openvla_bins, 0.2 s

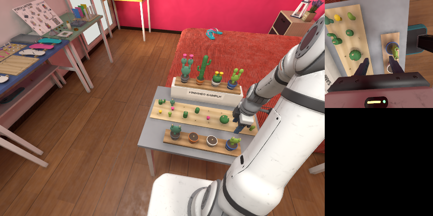R 371 90 719, 0 64 77, -24 74 -62, 59. Base. Camera 752, 0 -64 -77

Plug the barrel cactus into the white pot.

132 107 154 127 131 131 161 128 128 128
